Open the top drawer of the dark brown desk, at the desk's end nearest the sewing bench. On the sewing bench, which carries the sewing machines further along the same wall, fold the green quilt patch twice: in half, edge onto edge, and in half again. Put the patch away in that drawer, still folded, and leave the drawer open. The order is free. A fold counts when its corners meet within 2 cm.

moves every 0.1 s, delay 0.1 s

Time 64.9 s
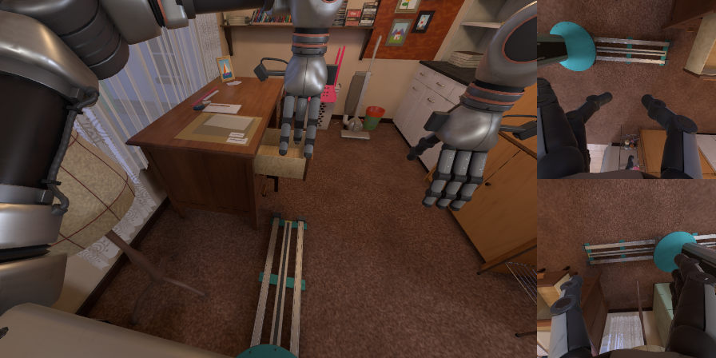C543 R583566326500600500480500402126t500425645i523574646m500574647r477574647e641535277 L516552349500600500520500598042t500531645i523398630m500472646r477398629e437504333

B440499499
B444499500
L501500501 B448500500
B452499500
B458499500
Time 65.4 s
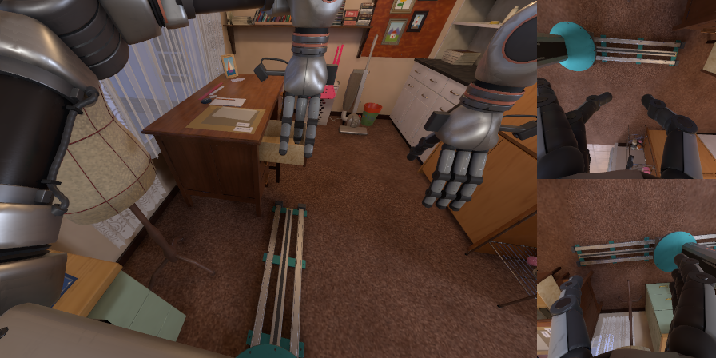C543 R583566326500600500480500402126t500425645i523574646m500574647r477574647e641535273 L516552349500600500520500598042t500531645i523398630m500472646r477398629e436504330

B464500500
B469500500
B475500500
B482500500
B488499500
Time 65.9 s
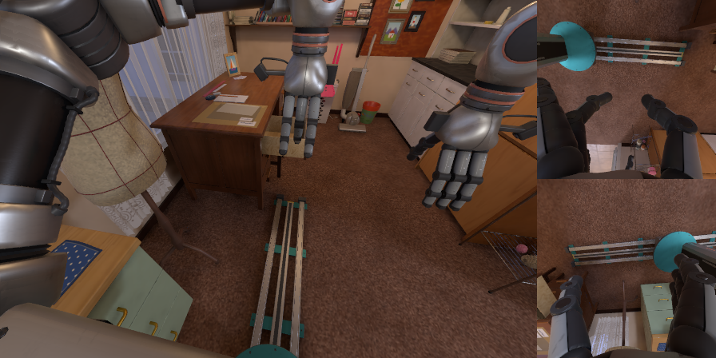C543 R583566326500600500480501402126t500425645i523574646m500574647r477574647e641535274 L517552349500600500520500598042t500531645i523398630m500472646r477398629e437504331

hold
B498501502
B496501508
B491499515
B486499522
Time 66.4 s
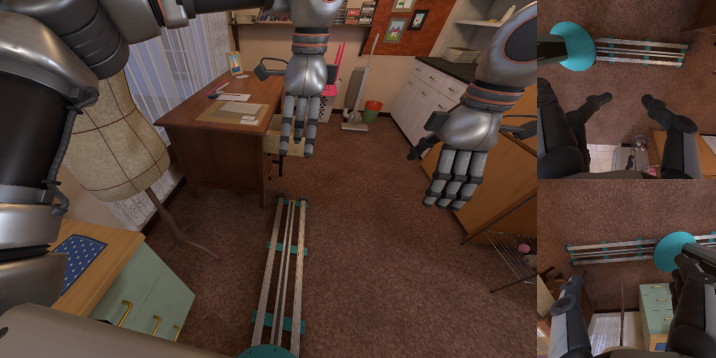C543 R583566326500600500480500402126t500425645i523574646m500574647r477574647e641535273 L516552349500600500520500598042t500531645i523398630m500472646r477398629e436504329

B482501528
B478501534
B474501540
B470503546
B466504552
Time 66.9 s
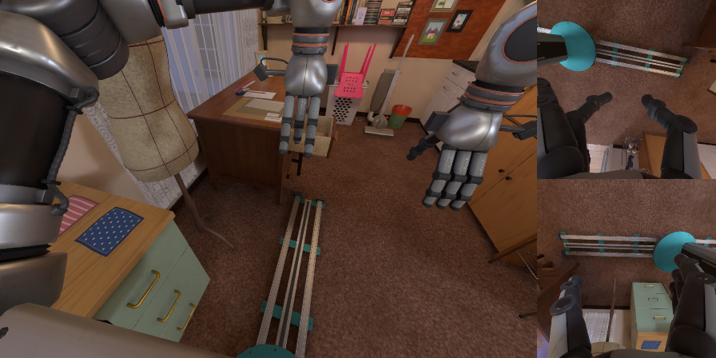C543 R583566326500600500480500402126t500425645i523574646m500574647r477574647e642535272 L516552349500600500520500598042t500531645i523398630m500472646r477398629e439504332

B461505557
B457508561
B453512565
B449515569
B446519573
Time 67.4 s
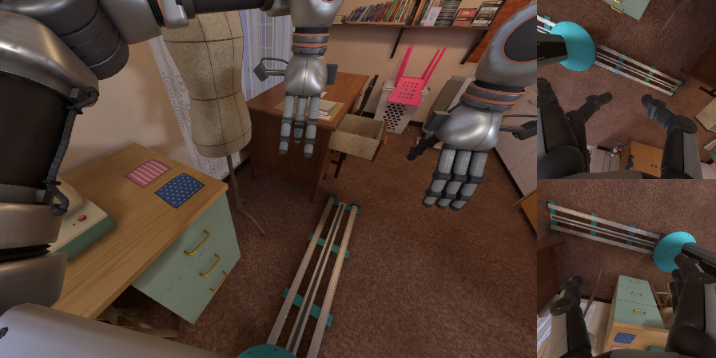C543 R583566326500600500480500402126t500425645i523574646m500574647r477574647e644535271 L516552349500600500520500598042t500531645i523398630m500472646r477398629e441504333

B445523576
B443527579
B443532581
B444537582
B445541583
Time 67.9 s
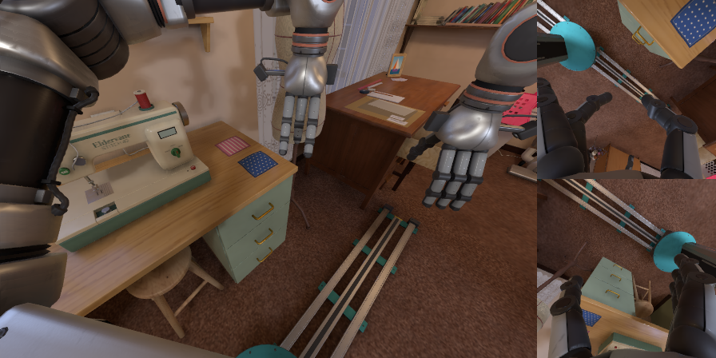C543 R583566326500600500480500402126t500425645i523574646m500574647r477574647e641535273 L516552349500600500520500598042t500531645i523398630m500472646r477398629e436504329

B447545583
B450548583
B454550582
B458552581
B463552579
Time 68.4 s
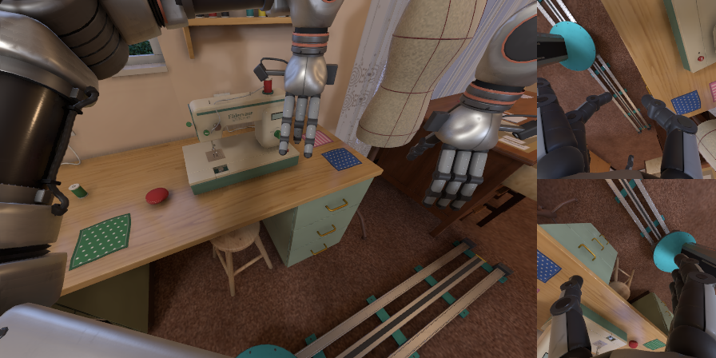C543 R583566326500600500480500402126t500425645i523574646m500574647r477574647e641535273 L516552349500600500520500598042t500531645i523398630m500472646r477398629e436504329

B468552577
B473551574
B478549570
B482546566
B486542562
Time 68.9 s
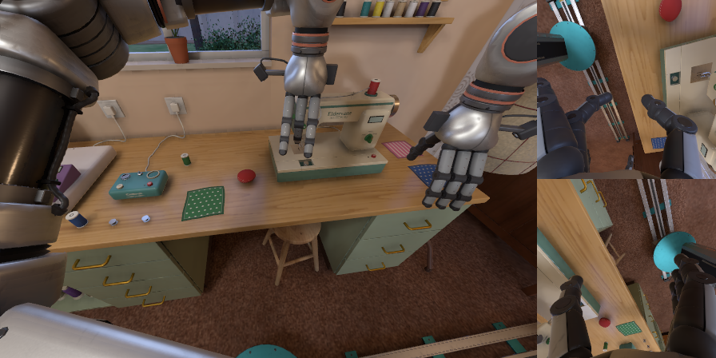C543 R583566326500600500480500402126t500425645i523574646m500574647r477574647e641535273 L517552349500600500520500598042t500531645i523398630m500472646r477398629e436504329

B489539558
B492535553
B495531548
B496527542
B497523536
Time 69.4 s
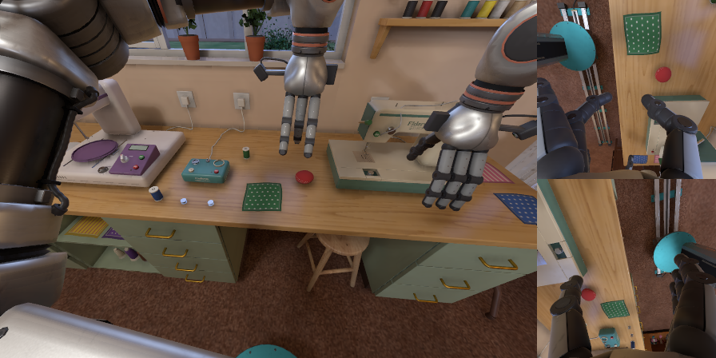C543 R583566326500600500480500402126t500425645i523574646m500574647r477574647e643535271 L517552349500600500520500598042t500531645i523398630m500472646r477398629e439504330

B499518529
B500514523
B500510517
B499506510
hold
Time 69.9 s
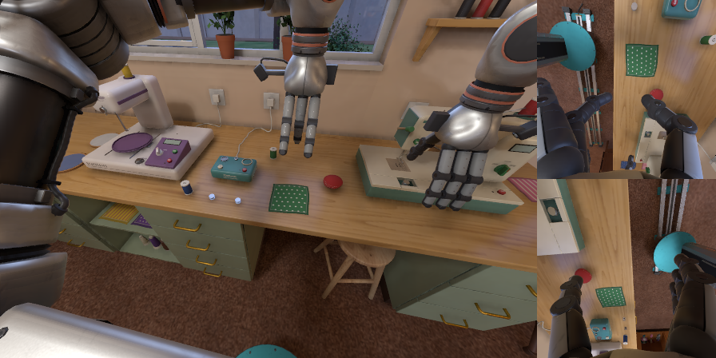C543 R583566326500600500480500402126t500425645i523574646m500574647r477574647e641535273 L517552349500600500520500598042t500531645i523398630m500472646r477398629e437504329

hold
hold
hold
hold
hold
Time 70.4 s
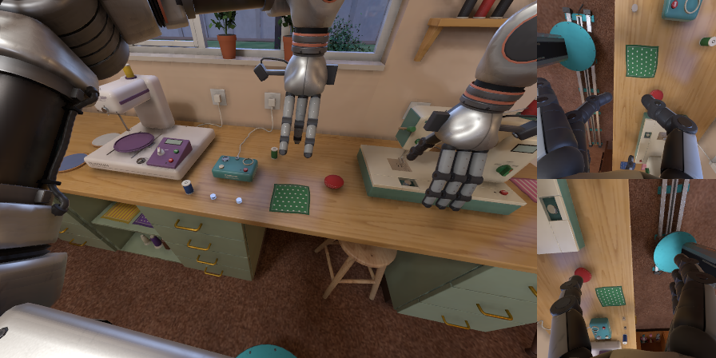C543 R583566326500600500480500402126t500425645i523574646m500574647r477574647e641535273 L516552349500600500520500598042t500531645i523398630m500472646r477398629e436504329

hold
hold
hold
hold
L501519505
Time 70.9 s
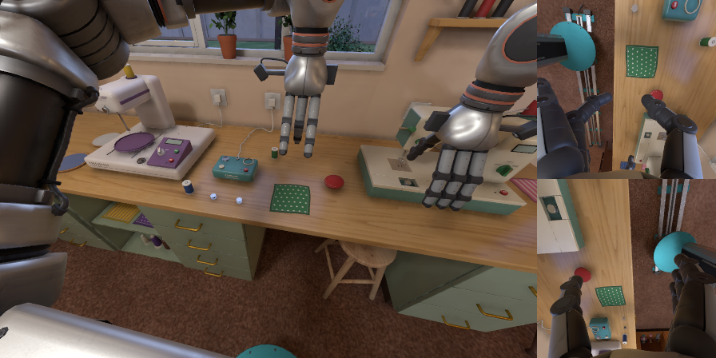C543 R583566326500600500480500402126t500425645i523574646m500574647r477574647e641535273 L516552349500600500520500598042t500531645i523398630m500472646r477398629e436504329

L502539510500499500500
L502546513
L502545513500499500500
L502544512500498500500
L502544511
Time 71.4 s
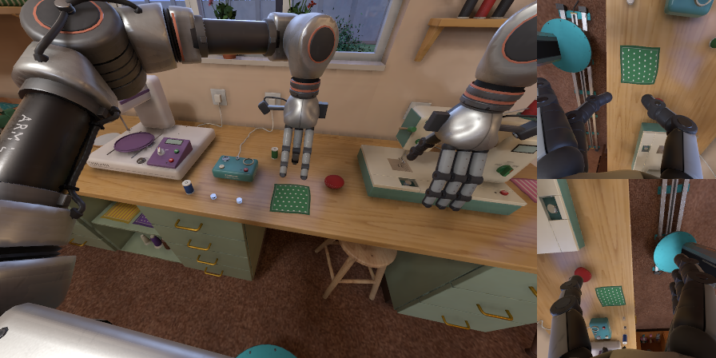C543 R583566326500600500480500402126t500425645i523574646m500574647r477574647e641535273 L518575355499600500518501598042t500531645i523398630m500471646r477398629e437515336

L502545512501499499500
L502545513501499499500
L502544512500499500500e506519507
L502544511500499500500
L503545511
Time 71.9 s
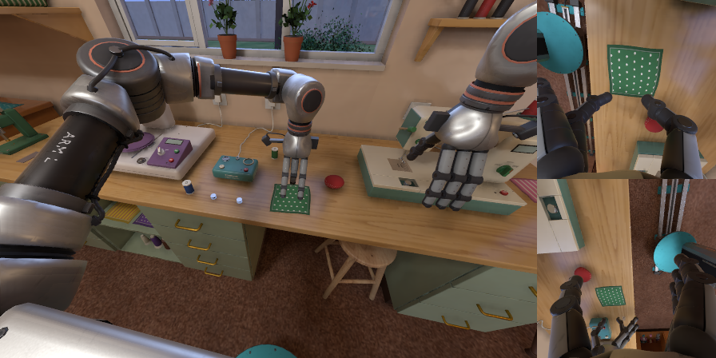C543 R583566326500600500480500402126t500425645i523574646m500574647r477574647e641535273 L519600362500600500516501599042t500531645i523398630m500471646r477398629e440527341

L502544512501498499500
L501540509
L501535505
L501528502
L500521500
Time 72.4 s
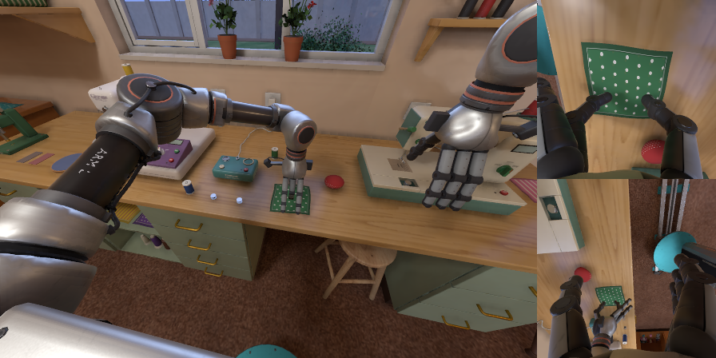C543 R583566326500600500480500402126t500425645i523574646m500574647r477574647e641535273 L520622366500600500514500599042t500531645i523398630m500471646r477398629e443539343

L499511500500500500500
L500503500
hold
hold
hold
L500501500
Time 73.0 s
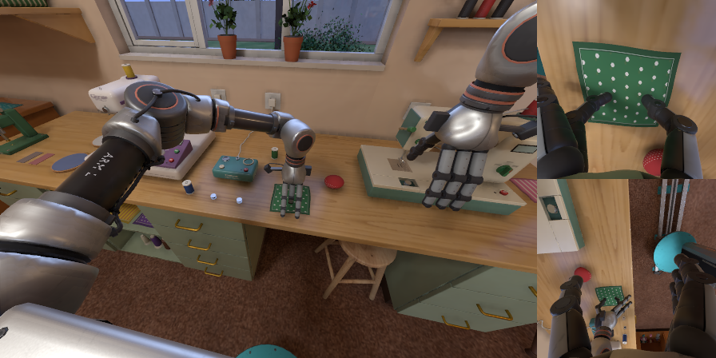C543 R583566326500600500480500402126t500425645i523574646m500574647r477574647e641535273 L520624366500600500514500599042t500531645i523398630m500471646r477398629e444541344

L500502500
L500503500
L500504500
L500504500
L499504500
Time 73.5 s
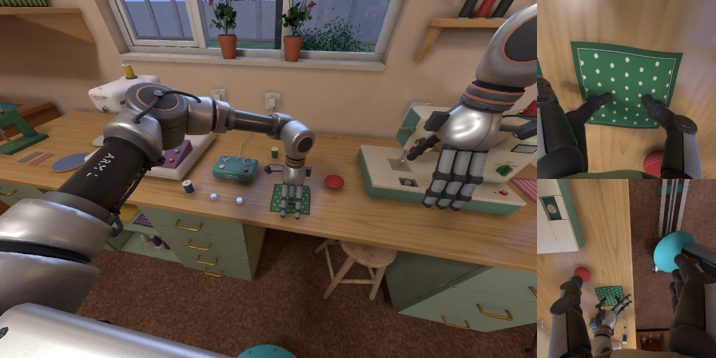C543 R583566326500600500480500402126t500425645i523574646m500574647r477574647e641535273 L520625366500600500514500599042t500531645i523398630m500472646r477398629e444542344

hold
Lt500499500
Lm500499501
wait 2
L499503496500501500500
L498503490t500498500
L496503484500502500500m500497501
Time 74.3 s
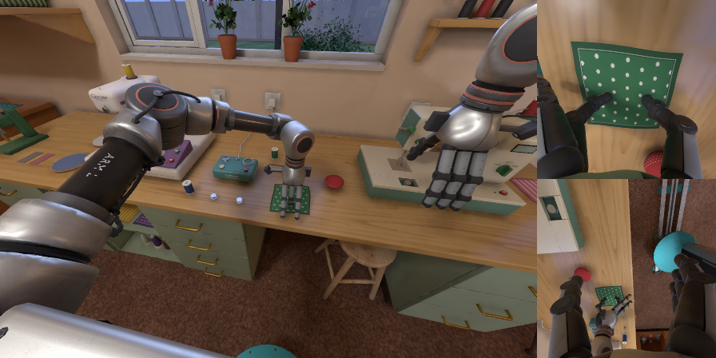C543 R583566326500600500480500402126t500425645i523574646m500574647r477574647e641535273 L520625364501600500515499599040t500531645i523398630m500474646r477398629e443541344

L495503480
L496503478499502501500m500495502
L496503478499502501500m500494502
L495503478500502500500m500494502
L495503478500502500500m500493502
